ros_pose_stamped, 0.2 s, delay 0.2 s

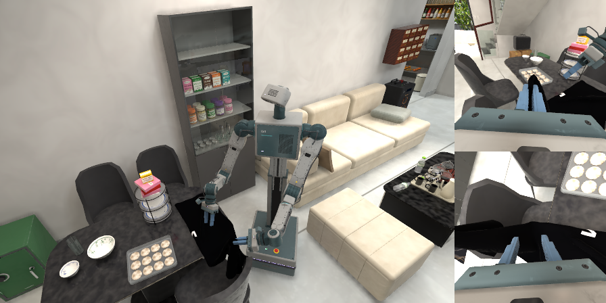R 600 -349 1027, 50 1 -87, -42 -87 -25, 45. L 727 -141 1081, 17 -96 -21, -98 -18 0, 6. Camera 1448 114 2162, -79 -28 -55, -28 96 -8
right_pose: {position: {x: 0.5996, y: -0.3490, z: 1.0275}, orientation: {x: -0.934, y: 0.245, z: -0.250, w: 0.069}}
right_gripper: {position: 0.0446}
left_pose: {position: {x: 0.7268, y: -0.1408, z: 1.0814}, orientation: {x: 0.597, y: -0.500, z: 0.481, w: 0.402}}
left_gripper: {position: 0.0062}

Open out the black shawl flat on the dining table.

right_pose: {position: {x: 0.5537, y: -0.3741, z: 1.0051}, orientation: {x: -0.955, y: 0.102, z: -0.277, w: -0.012}}
left_pose: {position: {x: 0.7268, y: -0.1407, z: 1.0817}, orientation: {x: 0.597, y: -0.500, z: 0.482, w: 0.402}}
left_gripper: {position: 0.0068}
